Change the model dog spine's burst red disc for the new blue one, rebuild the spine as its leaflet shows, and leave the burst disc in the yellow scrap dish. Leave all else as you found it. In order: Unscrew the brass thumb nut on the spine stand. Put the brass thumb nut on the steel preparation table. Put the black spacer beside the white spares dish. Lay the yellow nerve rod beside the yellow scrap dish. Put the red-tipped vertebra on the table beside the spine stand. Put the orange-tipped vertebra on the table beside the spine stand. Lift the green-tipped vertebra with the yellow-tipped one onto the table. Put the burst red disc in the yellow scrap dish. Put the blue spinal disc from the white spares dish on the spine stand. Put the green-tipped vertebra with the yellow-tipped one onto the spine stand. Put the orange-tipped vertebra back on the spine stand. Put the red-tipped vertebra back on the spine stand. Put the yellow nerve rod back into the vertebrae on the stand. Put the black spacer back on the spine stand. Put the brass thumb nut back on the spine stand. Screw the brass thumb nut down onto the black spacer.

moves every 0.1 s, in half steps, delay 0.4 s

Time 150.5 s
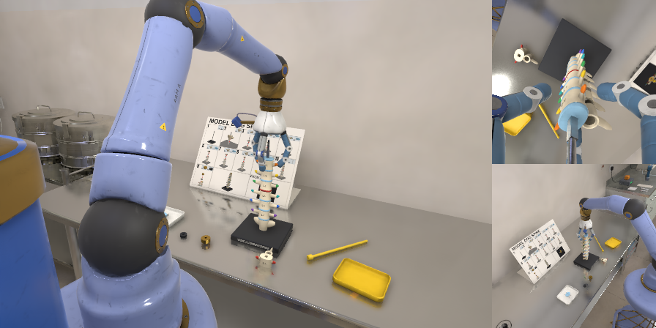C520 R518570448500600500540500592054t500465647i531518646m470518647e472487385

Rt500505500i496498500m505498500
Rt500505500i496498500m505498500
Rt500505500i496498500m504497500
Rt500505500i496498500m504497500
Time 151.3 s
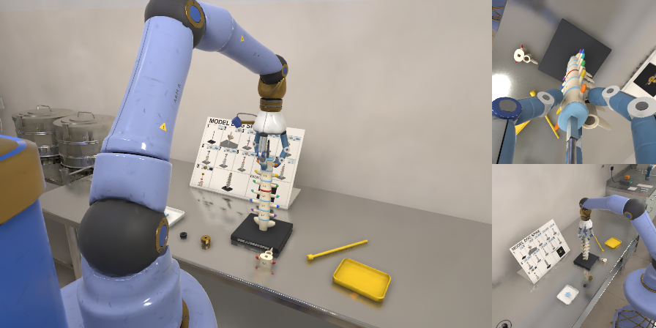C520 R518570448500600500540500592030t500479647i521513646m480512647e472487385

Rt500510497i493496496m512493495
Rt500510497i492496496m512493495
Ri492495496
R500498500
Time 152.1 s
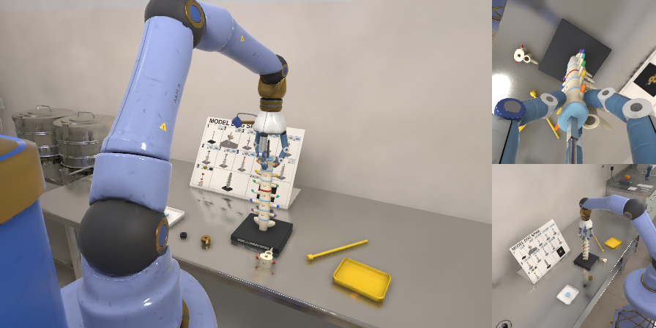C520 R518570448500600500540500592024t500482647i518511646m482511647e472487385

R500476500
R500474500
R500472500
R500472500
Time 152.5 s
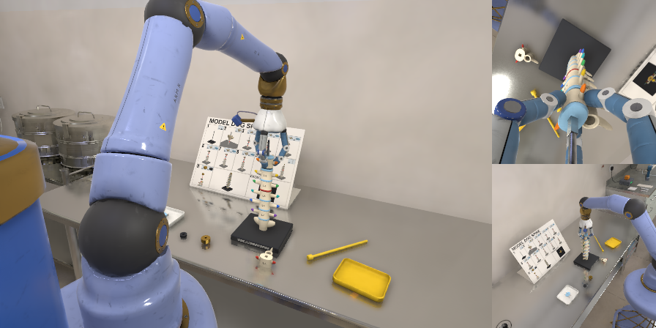C520 R518568448500600500540500592024t500482647i518511646m482511647e472487385

R500472500
R499472502
R499472502
R500472500
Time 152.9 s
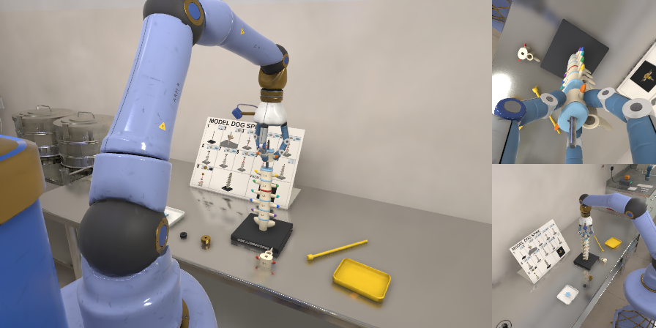C520 R519563448500600500540500592024t500482647i518510646m482511647e472486384

R500472500
R500474500
R500474500i491496496m510492496
R500474500
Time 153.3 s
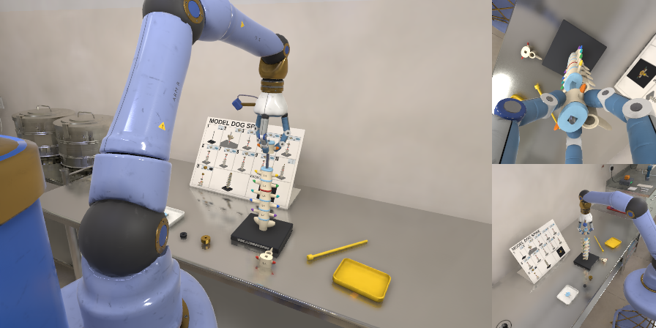C520 R519557449500600500540500592024t500482647i518510646m482511647e472485383

R498474499
R498478499
R500480500
R502484501
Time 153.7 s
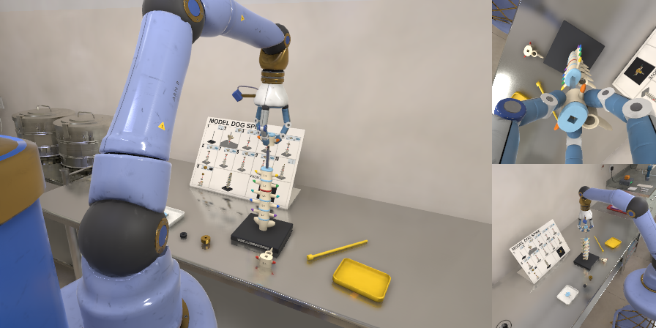C520 R518552449500600500540500592024t500482647i518511646m482511647e473485382

R503488499
hold
R500496500
hold
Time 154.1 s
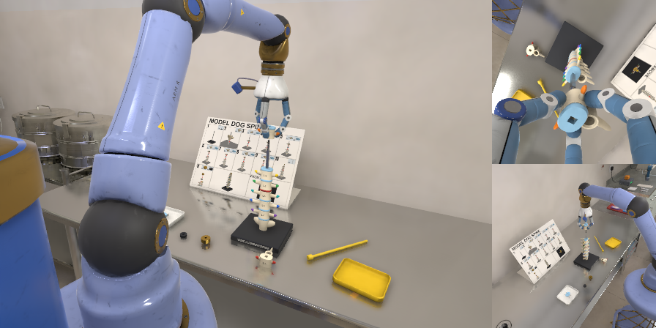C520 R518547449500600500540500592024t500482647i517511646m481510647e473485382

hold
Ri492494496m511492494
R499500497
R494498493
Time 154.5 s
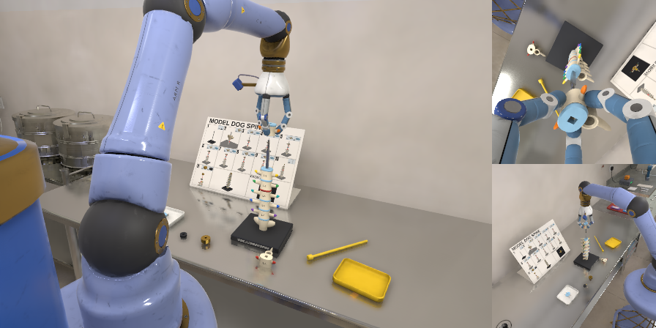C520 R518546449500600500540500592024t500482647i517511646m481510647e473485382

R490496487
R486496483
R481498479
R478498475
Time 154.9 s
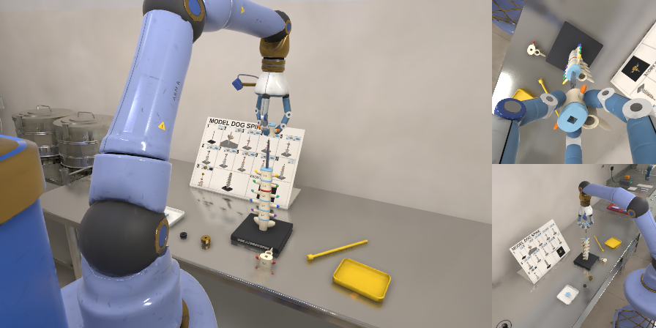C520 R518545448500600500540500592024t500482647i517511646m482510647e473484381

R473500471
R470502468
R466508463
R465514461t500510496i490494495m512491494
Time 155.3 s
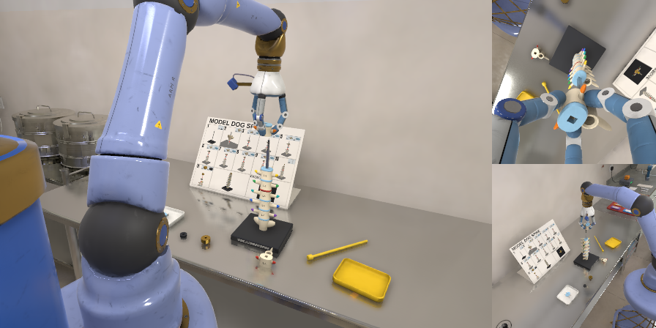C520 R514545444500600501540499592024t500482647i517510646m482510647e470481376

R465526461t500511495i489493494m514490493
R466538463t499512495i488493494m514490492
R470548468
R475554472
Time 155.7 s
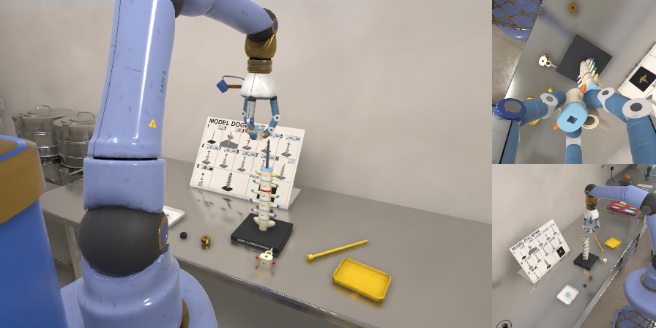C520 R509546437500600501540499592024t500482647i517510646m482510647e468478369

R480556476
R483558479
R486558483
R489560486
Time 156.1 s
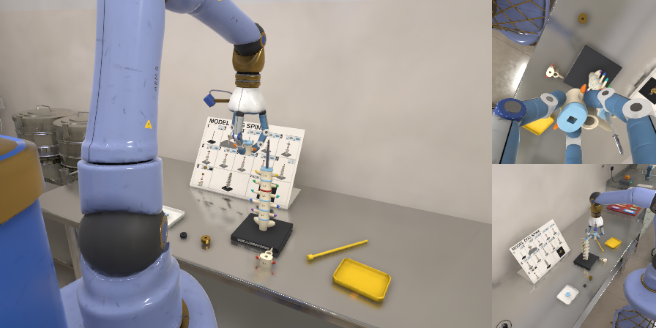C520 R502555430500600501540499592023t500482647i517510646m482510647e466475360

R490562489
R493564491
R495566491
R495566491e492510529
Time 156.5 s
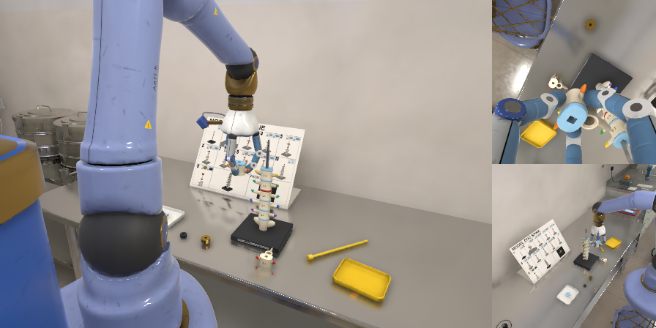C520 R499568426500600500540500592023t500482647i517510646m482510647e466474358

R495566491
R494564493
R495562496
R497562497
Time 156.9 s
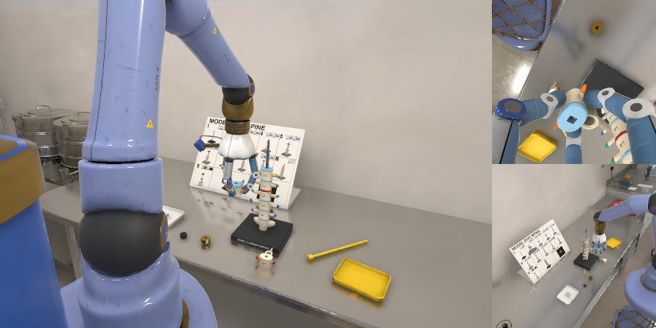C520 R497581424500600500540500592023t500482647i517510646m482510647e466475362

R499562497
R499558497
R498554499
R497550501
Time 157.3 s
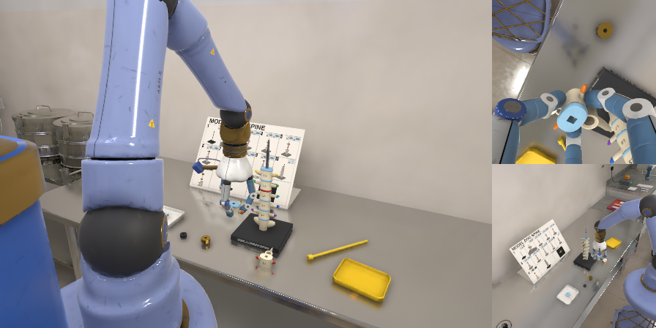C520 R496595423500600500540500592023t500482647i517510646m482510647e465478370

R498548499
R500544500
R500542500
R501536503
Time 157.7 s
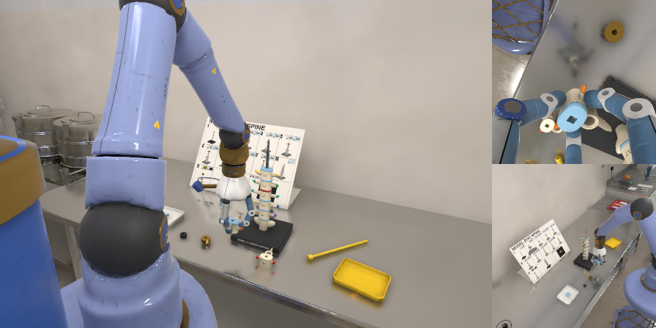C520 R496607422500600500540500592023t500482647i517510646m482510647e466482378

R499532502
R500528500t499510496i492493496m512492494
R500524500t499508496i494495497m510493495
R500520500t499509496m511493495
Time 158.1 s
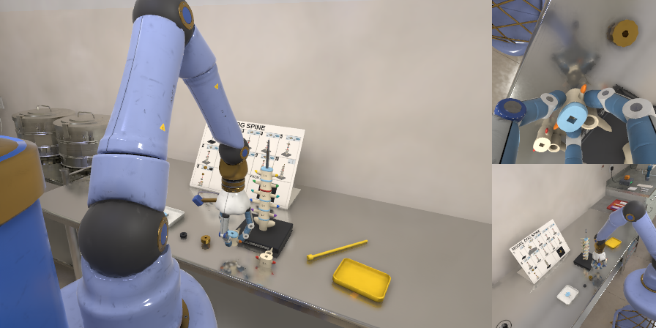C520 R496617422500600500540500592023t500482647i517510646m482510647e468487385

R502516501t499509496
R502512501t499509496
R500506500
hold
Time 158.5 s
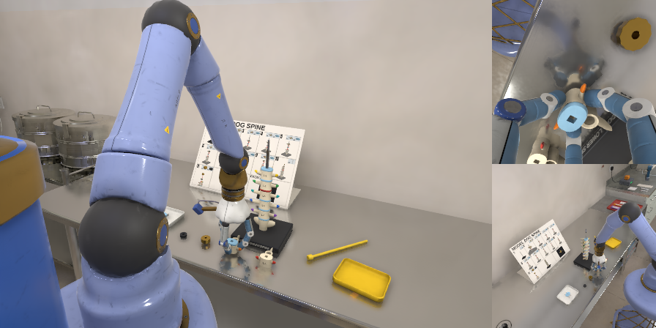C520 R496623423500600500540500592024t500481647i518510646m482510647e470490390

hold
hold
Rt500505498i496498498m505496497
Rt500500501i499500500m501500500
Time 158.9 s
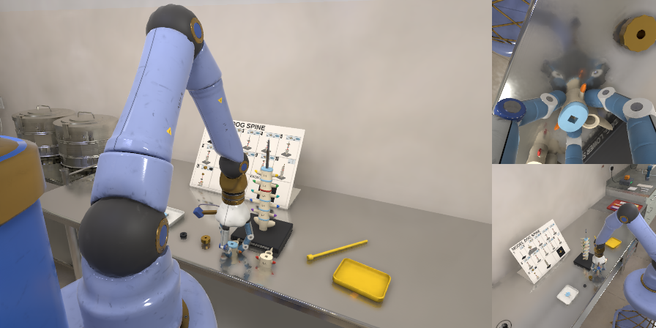C520 R496625423500600500540500592024t500482647i518510646m482510647e471491391

Rt500499500i501500500m499500500
Rt500498500i501500500m499501500
Rt500498499i502501500m498501500
Rt500497500i502501500m498501500
Rt500491500i507504500m493504500
Rt500487500i511507500m490506500
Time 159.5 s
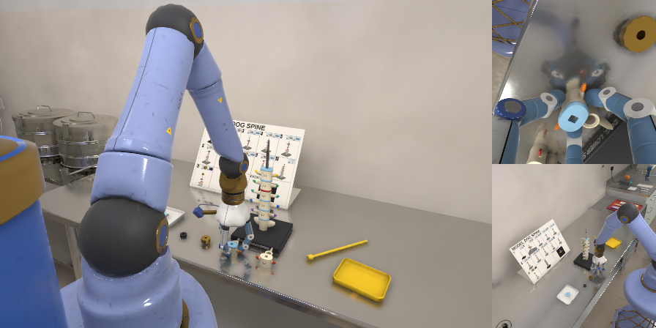C520 R496625423500600500540500592027t500480647i519511646m481511647e471491391

Ri509505500
Ri504503500
Ri501501500m498501499
hold
hold
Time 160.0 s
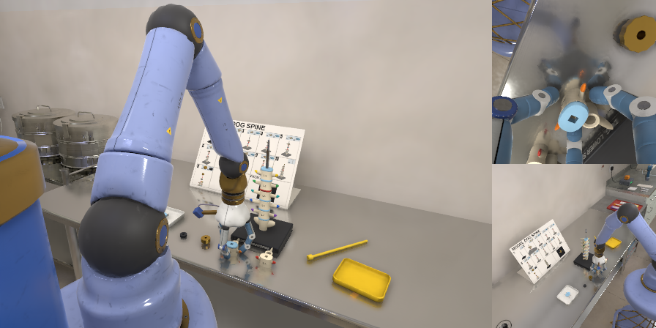C520 R496625423500600500540500592047t500468647i528516647m473516647e471491391

hold
R501494498
R501488498
R498478499
R498470499
R500460500
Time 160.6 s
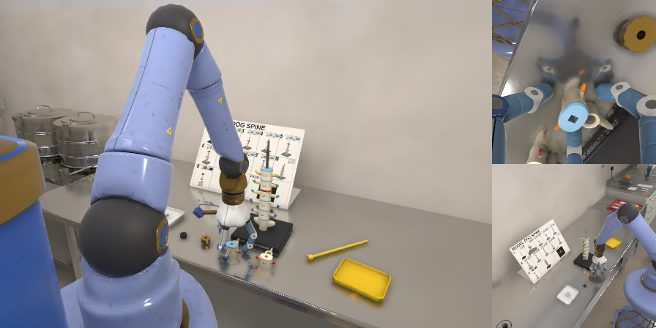C520 R496625423500600500540500592054t500465647i530518647m470518646e471491391

R500454500
R501446503
R502444501501500498500
R502462501
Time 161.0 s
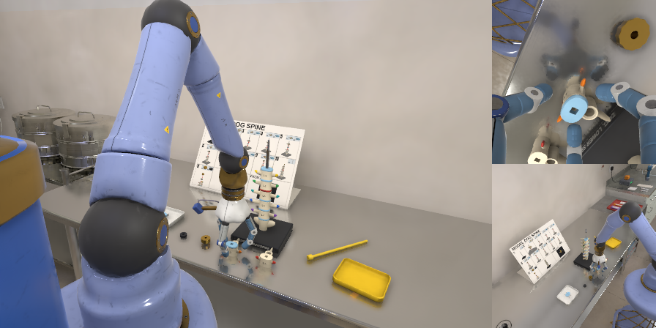C520 R496621423500600501540500592054t500465647i530518647m470518646e469489388

R500486500
hold
hold
Rt500490500i499499500m501499500
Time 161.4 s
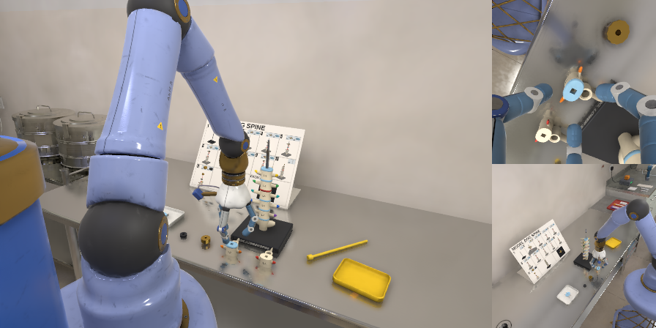C520 R496610423500600501540499592054t500465647i530518647m470518646e467484381

Rt500468500
Rt500475501
Rt500472497
Rt500476495
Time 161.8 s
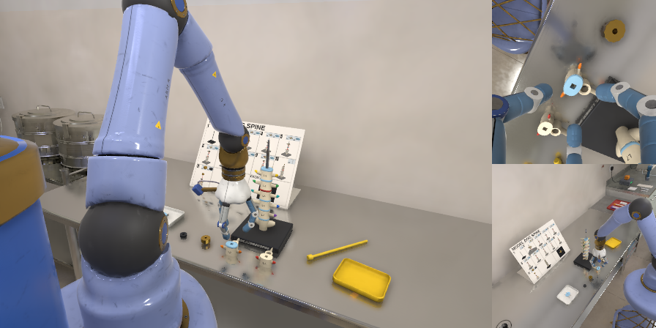C520 R496608423501600501540499592054t500465647i530518647m470518646e466483380

Rt500479495
Rt500485496
Rt500488496
Rt500489496
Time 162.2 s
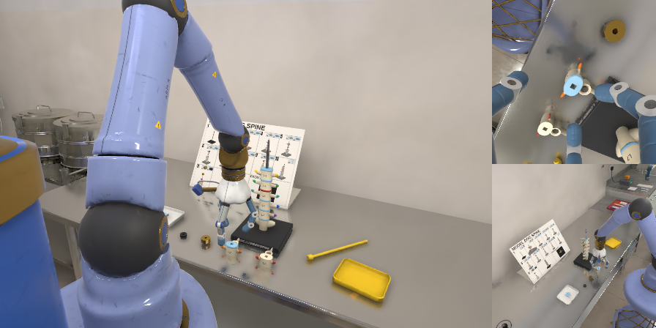C520 R496608423501600501540499592075t500430646i529517646m471517646e466483380

Rt500490496
Rt500491495
Rt500491494
R500498500t500491494
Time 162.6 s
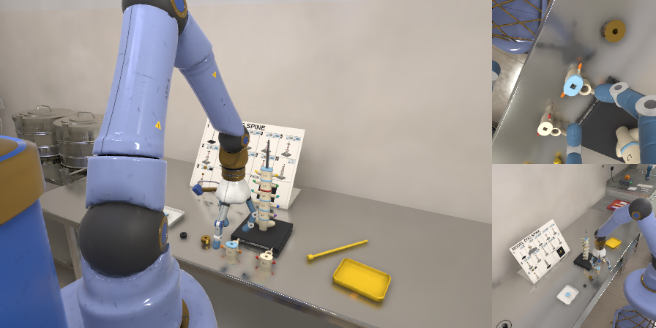C520 R496608423501600501540499592090t500409641i529517646m471517646e466483380

R500492500
R502484501
R502474501503500499500
R502466501505500498500
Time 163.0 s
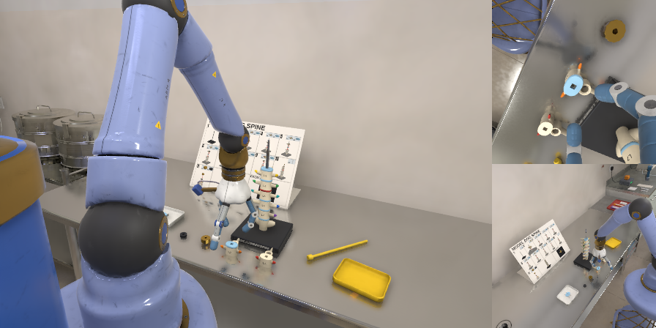C520 R496608423501600501540499592097t500398635i529517646m471517646e466483380

R503456499508500497500
R504448500513500495500
R506438501518500493500
R506434502522500490500
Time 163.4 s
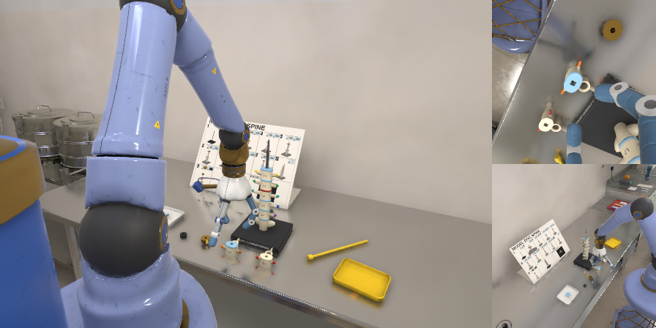C520 R496605423501600502540498592101t500392631i529517646m471517646e466482377

R509432504523500488500
R515432506524500489500
R522434510525500487500
R528438516527500488500
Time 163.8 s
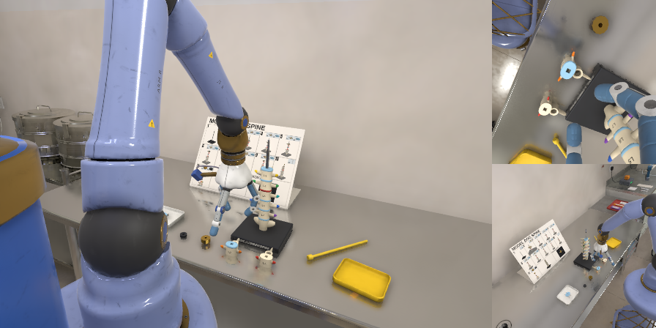C520 R497595423504599511540488591101t500392631i529517646m471517646e465476365

R532446522527500488500
R536454529524500489500
R539468536522500490500
R540478544519500491500
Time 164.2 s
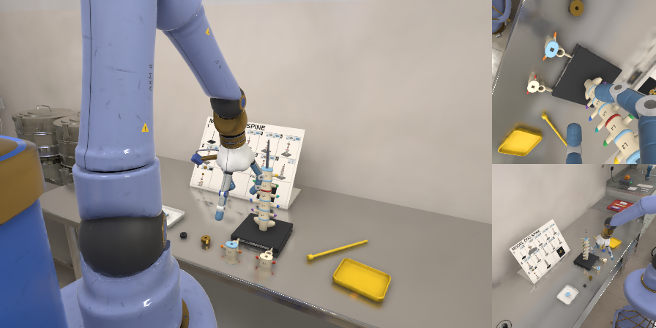C520 R501580425512595529538469587101t500392631i529517646m471517646e466472348

R537488545514502493500
R532494542509502493500
R526500540506500496500
R523502536
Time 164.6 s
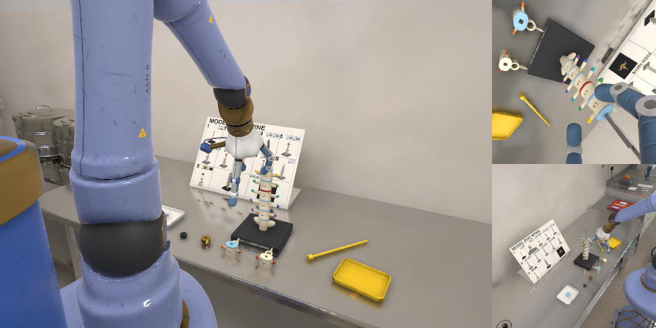C520 R508571432519587545535451580101t500392631i529517646m471517646e468472341

R519502532
R514504528
R512504523
R510504517
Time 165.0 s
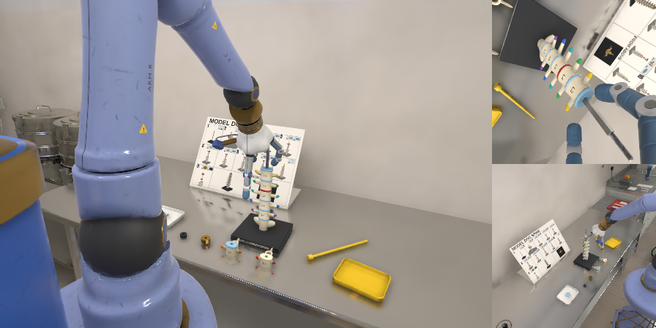C520 R515569441523583551533444576101t500392631i529517646m471517646e467472350

R507502514
R504502511
hold
hold
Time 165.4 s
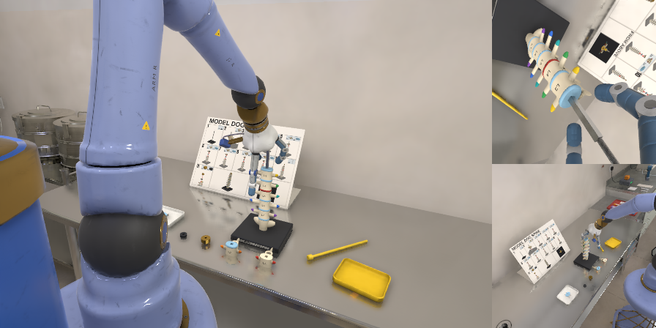C520 R518570447523583551533444576101t500392631i529517646m471517646e467474357

R500500500
hold
hold
R500502500
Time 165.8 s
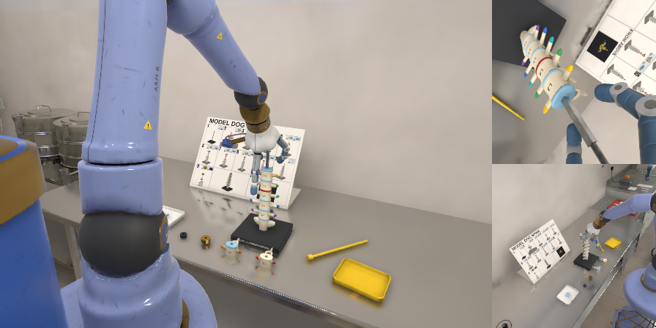C520 R519571449523583551533444576101t500392631i529517646m471517646e467475360

R500508500
R501514498
R501518498
R500522500
R499526502
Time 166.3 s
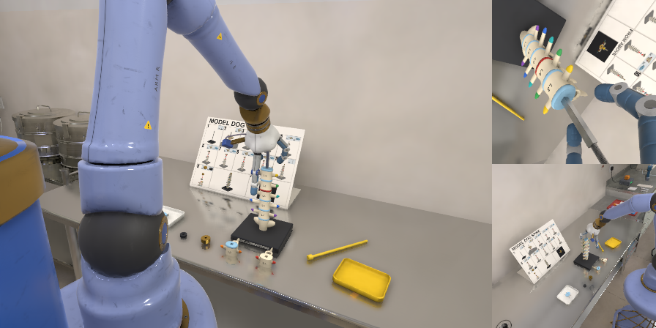C520 R519571449523583552533444576101t500392631i529517646m471517646e467475360

R503526499
R502526496
R501526498
R499526502
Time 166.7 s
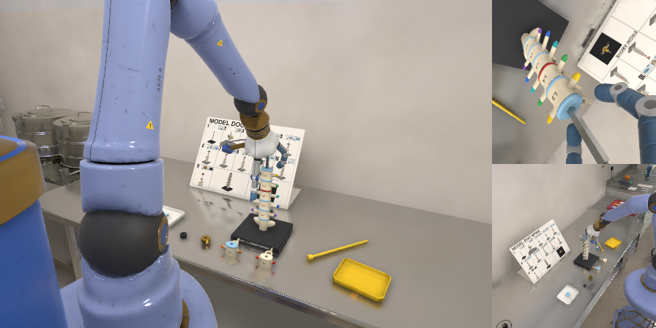C520 R519575449523583552533444576101t500392631i529517646m471517646e468475362

R499526502
R498526499
R498522499e510506513
R500520500
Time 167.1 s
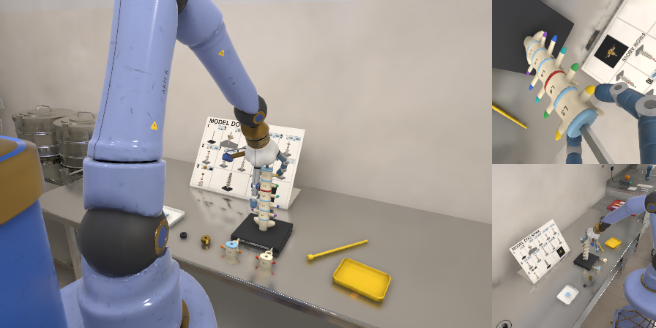C520 R519581449523583552533444576101t500392631i529517646m471517646e470476365

R499516502
R500510500
R500504500
hold
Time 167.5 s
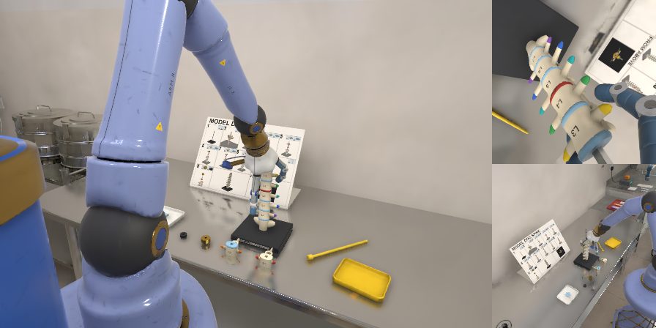C520 R519586449523583552533444576101t500392631i529517646m471517646e473477367

hold
hold
Rt500498498
hold
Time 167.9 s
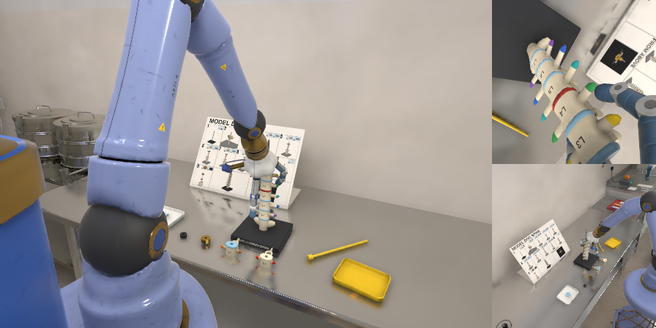C520 R519588449523583552533444576101t500392631i529517646m471517646e474478368

hold
Ri496497502m504497502
hold
Ri495497501m504497501
Ri493496500m507496500
Ri492496499m507496499
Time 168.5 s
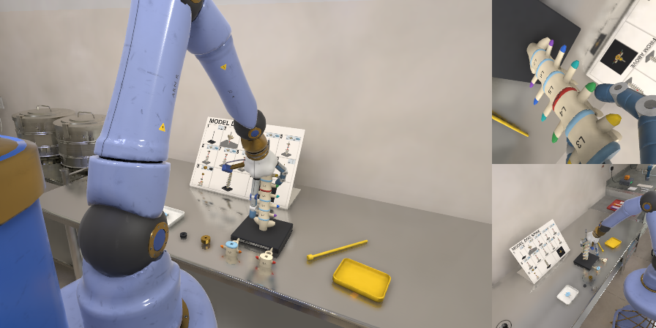C520 R519588449523583552533444576102t500390629i529517647m471517646e474478368

Ri492496499m507496499
Ri494497499m506497499
hold
Ri498499499
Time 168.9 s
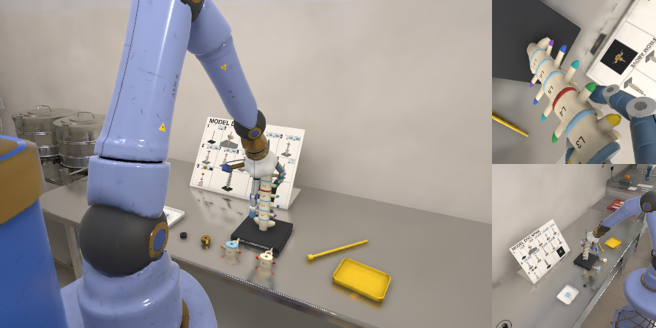C520 R519588449523583552533444576092t500390629i522513648m477513648e474478368

Rm503499499
Ri497499498m504498499
Ri497498498m505498498
R498498499i496498498m506497498
R498496499i495498499
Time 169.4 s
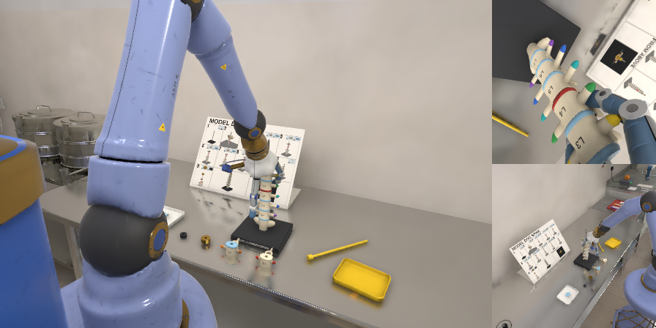C520 R519588449523583552533444576082t500390629i516509647m484509647e474478368

R500494500m506497498
R501488498
R499484497
R499482497
R499482497
R499482497
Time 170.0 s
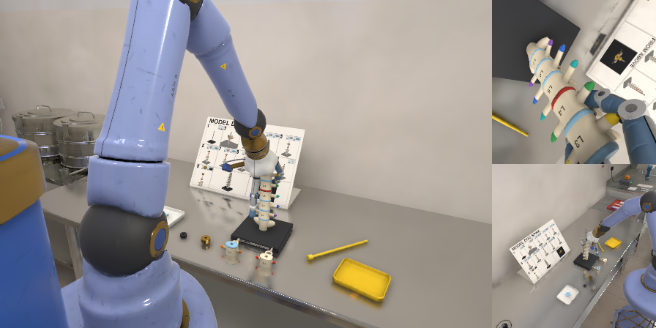C520 R519587450523583551533444576081t500390629i515508647m485508647e474478368

R499484497
R499486497
R500490500
R500494500
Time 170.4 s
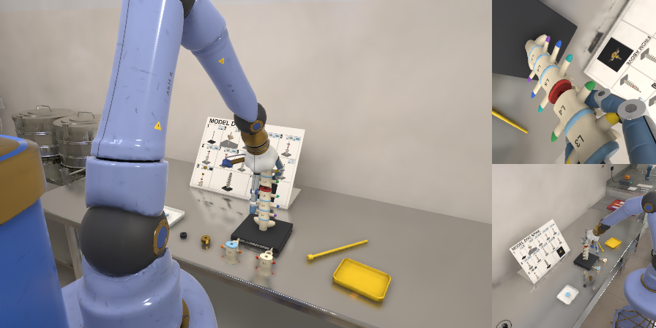C520 R519584449523583551533444576081t500390629i515508647m485508647e472477367

hold
hold
R499494497
R500492500
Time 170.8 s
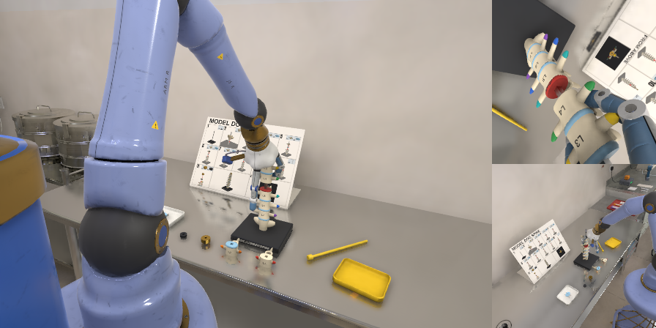C520 R519582450523583551533444576081t500390629i515508647m485508647e470477366

R500490500
R500488500
R498484499
R500482500
R498478499
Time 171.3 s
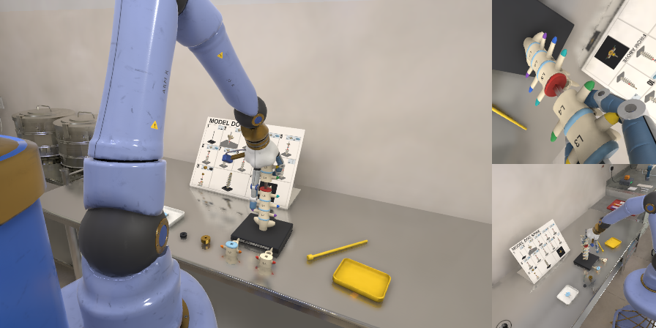C520 R519581450523583551533444576080t500390629i515508647m485508647e470476366

R499476497
R499476497
R499474497
R498472499
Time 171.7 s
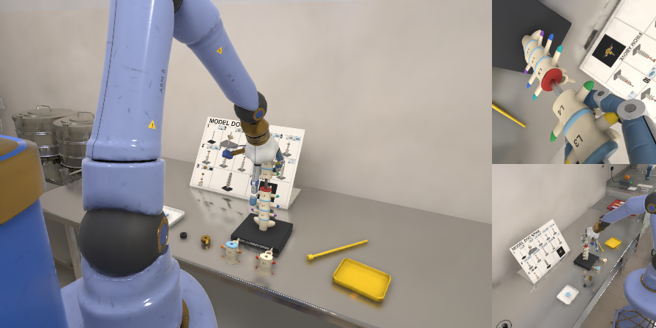C520 R519577450523583551533444576080t500390629i515508647m485507647e468476364

R498472499
R500472500
R501472498
R499474497
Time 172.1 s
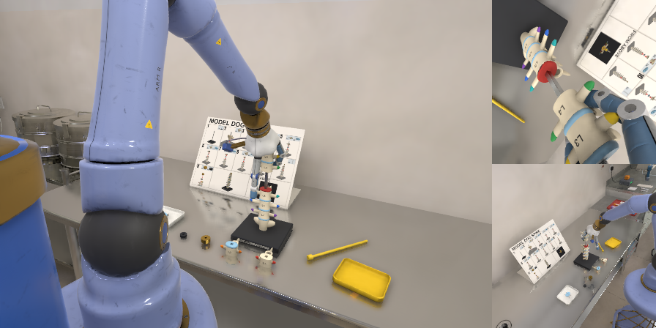C520 R519572450523583551533444576080t500390629i515508647m485508647e467475361

R498476499
R499474497
R501472498
R501474498
